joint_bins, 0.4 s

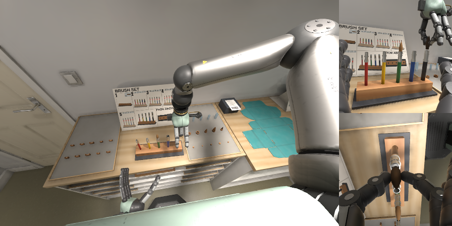R joints 113 26 -114 118 -69 13 0, 440 -103 206, -2 0 -100, -100 0 2, 12, tips 0 -15 145, 23 84 143, 0 15 146, -23 78 145. L joints -61 -8 2 119 -40 45 67, 268 94 164, 90 -32 31, -33 -94 0, 126, tips 0 76 145, 23 -74 147, 0 -74 147, -23 -74 147. Torso joints 836. Base. Head -8 48. Camera 130 -12 701, 66 -9 -74, -14 -99 0

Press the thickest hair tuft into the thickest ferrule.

126 129 127 128 129 127 126 0 128 128 128 128 128 128 128 128 128 128 128 128 128 128 128 128 128 128 128 255 128 128 128 128 128 128 128 128 128 128 128 128 128 128 128 128 128 128
